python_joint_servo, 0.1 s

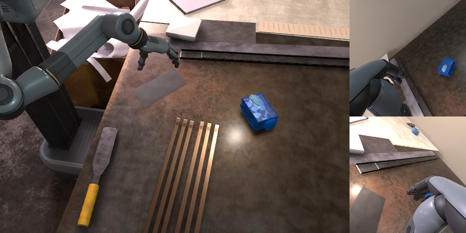R joints 26 56 -45 129 37 -65 38, 501 -97 198, -2 4 -100, 86 51 0, 96, tips 17 -13 122, 29 106 123, 6 107 125, -18 107 121. L joints 89 61 -56 119 73 -94 75, 551 64 503, 0 0 -100, -100 0 0, 96, tips 17 13 122, 29 -106 123, 6 -107 125, -18 -107 121. Torso joints 733. Camera 687 -806 868, -10 59 -80, 99 17 -1
right.servo_j([0.447, 0.969, -0.785, 2.248, 0.653, -1.133, 0.660])
right.gripper.move(0.096)
right.move_thumb(0.017, -0.013, 0.122)
right.move_index(0.029, 0.106, 0.123)
right.move_middle(0.006, 0.107, 0.125)
right.move_ring(-0.018, 0.107, 0.121)
left.servo_j([1.546, 1.061, -0.976, 2.081, 1.278, -1.645, 1.317])
left.gripper.move(0.096)
left.move_thumb(0.017, 0.013, 0.122)
left.move_index(0.029, -0.106, 0.123)
left.move_middle(0.006, -0.107, 0.125)
left.move_ring(-0.018, -0.107, 0.121)
torso.move(0.733)

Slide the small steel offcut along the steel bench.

right.servo_j([0.475, 0.849, -0.894, 2.128, 0.572, -1.079, 0.622])
right.move_index(0.029, 0.106, 0.124)
left.servo_j([1.545, 1.061, -0.975, 2.080, 1.279, -1.644, 1.315])
